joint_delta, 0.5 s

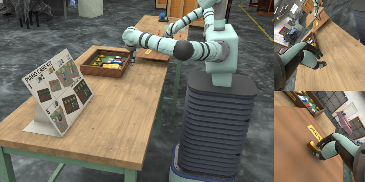R joints 16 112 -31 122 69 -35 66, 433 -424 73, 3 -1 -100, 100 -2 3, 9, tips 15 28 104, 18 50 105, 2 49 104. L joints 92 82 -75 94 -71 78 105, 507 253 201, 0 0 -100, -19 98 0, 19, tips 13 -24 105, 18 -55 106, 4 -55 106. Torso joints 225. Base. Camera 247 1619 725, 15 -88 -45, -98 -19 4

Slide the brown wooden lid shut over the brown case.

R501506500501505504498491t503536479i498475486m502488494 L500500500500500500500499t500500500i500500500m500499500 B500500500
